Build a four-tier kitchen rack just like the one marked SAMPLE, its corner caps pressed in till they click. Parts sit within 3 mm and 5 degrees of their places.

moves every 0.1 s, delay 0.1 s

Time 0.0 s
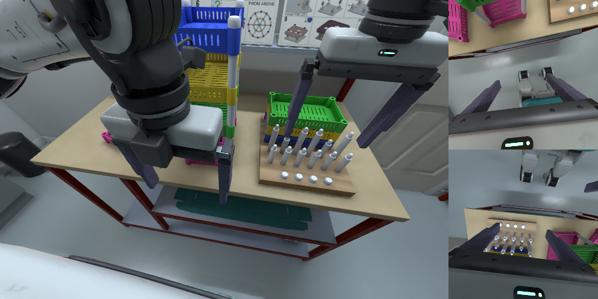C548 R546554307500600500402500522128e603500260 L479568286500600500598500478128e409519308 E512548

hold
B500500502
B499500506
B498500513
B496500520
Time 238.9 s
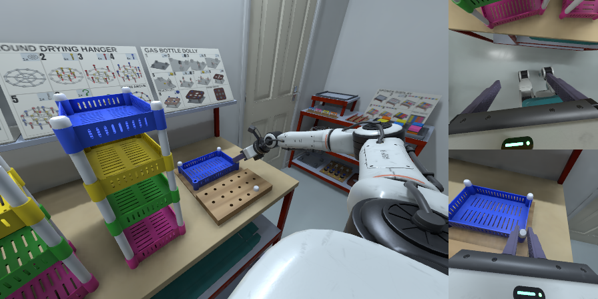C530 R512614425451569554574500567022e584542331 L436576236500600500564500577128e385527184 E449530

R501509499
R501504499
R500501500
R500498500
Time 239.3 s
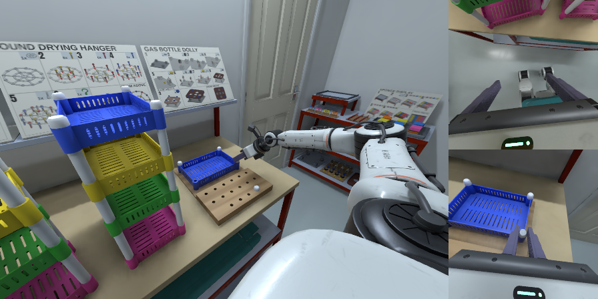C530 R512614424452570553574500567022e585542329 L436575235500600500564500577128e385526184 E449530

R500496500
hold
R500498500
hold
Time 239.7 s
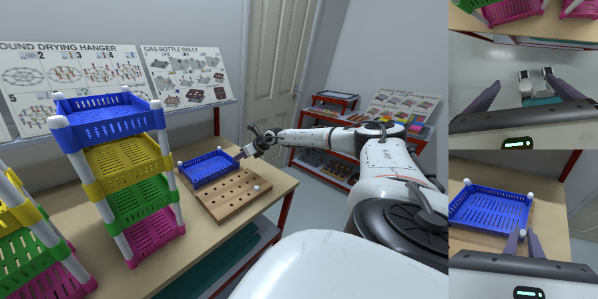C530 R512613424453571552574500567022e585542329 L436575235500600500564500577128e385526183 E449530

hold
R500499500
hold
R500501500
R500503500
R500504500
R500503500500500500515
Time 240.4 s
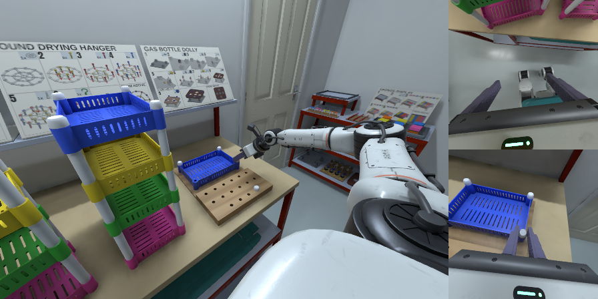C530 R512614424452571552574500567022e584542330 L436575235500600500564500577128e385526183 E449530

R500501500500500500512
hold
hold
hold
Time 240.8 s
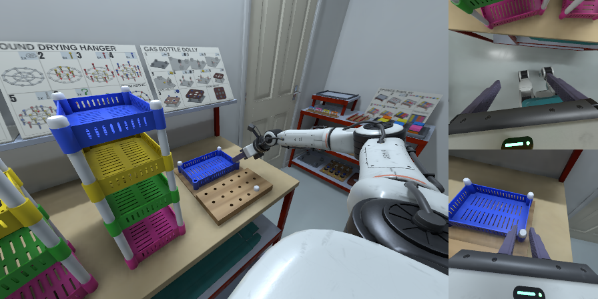C530 R512614424452571552574500567034e584542330 L436575235500600500564500577128e385526183 E449530

hold
R501499499
R505492496
R509483491
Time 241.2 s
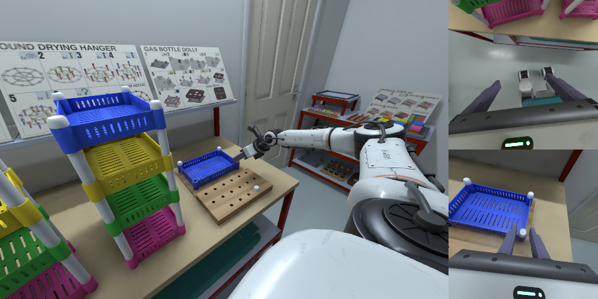C530 R514612422453571552574500567034e586542329 L436575235500600500564500577128e385526183 E449530

R513476485e521501483
R516473479500501500500e525504477 Le499502500
R518479470499503500500
R518488462499504500500
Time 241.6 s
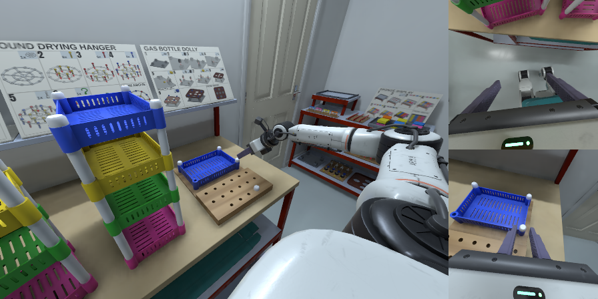C530 R520603414454571554576500565034e596543319 L436575235500600500564500577128e385527184 E449530

R519499455500506500500
R518504452500507500500e526502461
R517510451499508500500e522505461
R515515452499508500500
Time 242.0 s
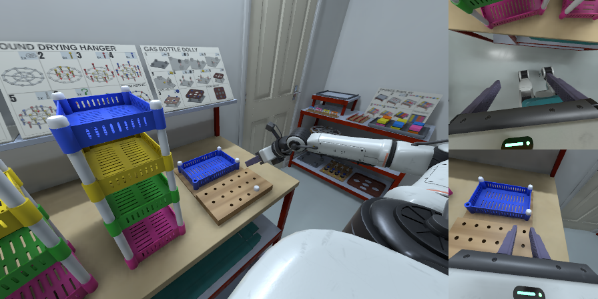C530 R528604393460571558582499557034e608545302 L436576235500600500564500577128e385527184 E449530

R513517455500507501500
R512519459499507500500
R509515468499506500500
R506511477499504500500
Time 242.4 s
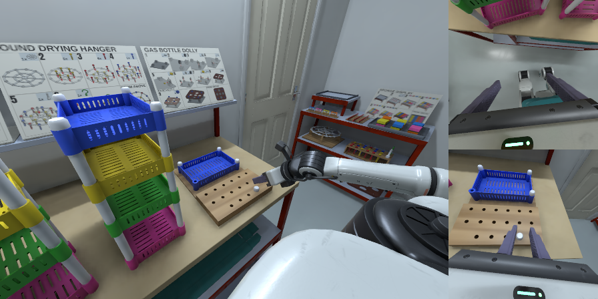C530 R533611376466571562588500548034e613548287 L436576235500600500564500577128e385527184 E449530

R503506488
hold
R500501500500500500500
hold
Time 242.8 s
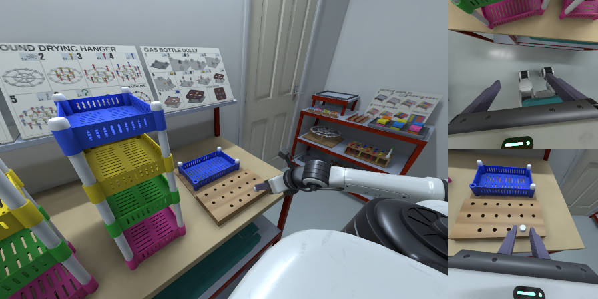C530 R534613373467571563589500546034e613549285 L436576235500600500564500577128e385527184 E449530

hold
R497510508
R493520516
R492519517
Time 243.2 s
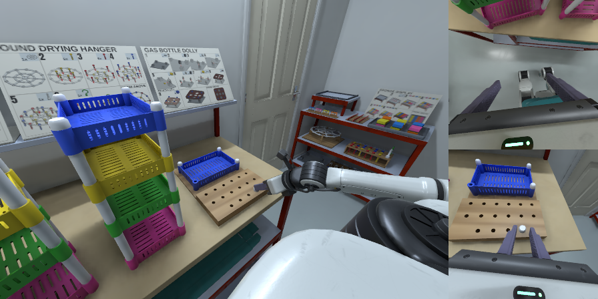C530 R532617376467571563589500546034e612551289 L436576235500600500564500577128e385527184 E449530

R494513512
R497507505
R499502502
R500500500
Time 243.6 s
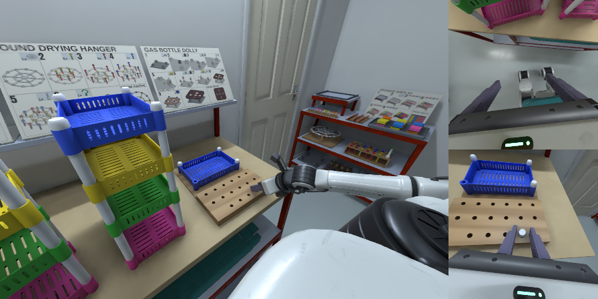C530 R531621379467571563589500546034e610552293 L436576235500600500564500577128e385527184 E449530

R500500500500500500466
hold
R500500500
hold
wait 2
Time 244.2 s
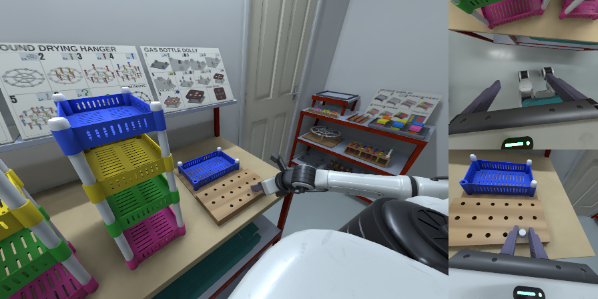C530 R530621379467571563589500546022e610552294 L436576235500600500564500577128e385527184 E449530

R501498500
R500491500
R499482500
R495474500
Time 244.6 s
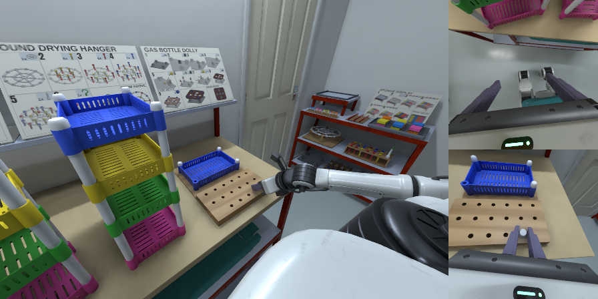C530 R530618379467571563589500546022e611551293 L436576235500600500564500577128e385527184 E449530

R489469501500499500500e499495505
R477468503500498500500e493499517
R466469505500498500500
R459473506500497500500
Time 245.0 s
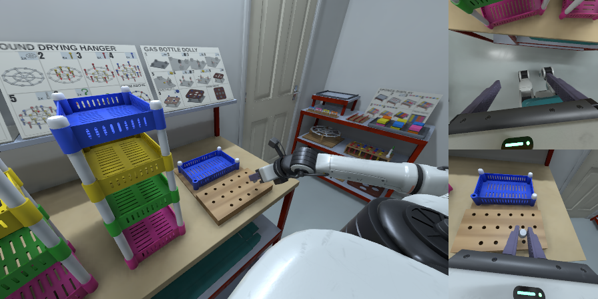C530 R523604380466571562588500548022e608548300 L436575235500600500564500577128e385527184 E449530

R455479505500496500500
R452484505500496500500
R451487505501496500500
R450491505501496500500
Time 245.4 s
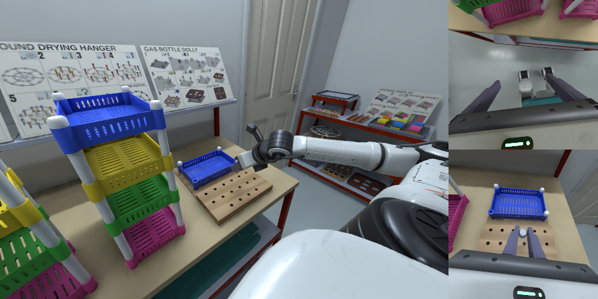C530 R503595383463571560585500552022e597545318 L436575235500600500564500577128e385527184 E449530

R449494505500496500500
R449500505500496501500
R451505505500496501500
R455511505500497500500
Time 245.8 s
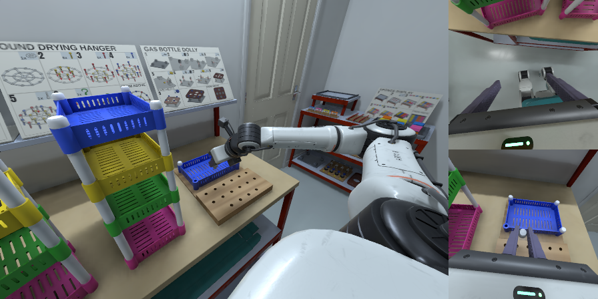C530 R481594385460571558582500557022e579540333 L436576235500600500564500577128e385527184 E449530

R459517504500497500500e462493519
R470525503
R482529502501498501500
R493527500
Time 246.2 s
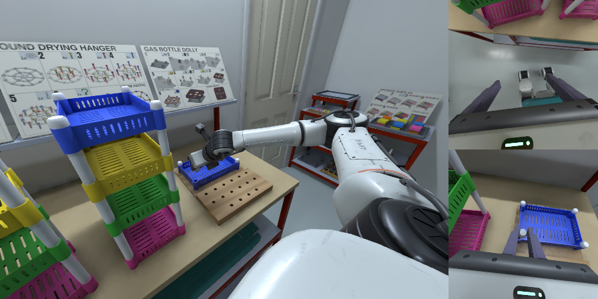C530 R465603387458571556580500560022e566539340 L436576235500600500564500577128e385527184 E449530

R499519500
R500510500
R500503500
hold
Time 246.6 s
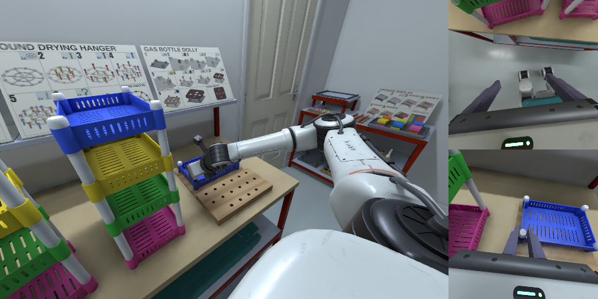C530 R464610387457570556579500561022e564541340 L436576235500600500564500577128e385527184 E449530

hold
R501501500
R501502500
R501504500
R500506500
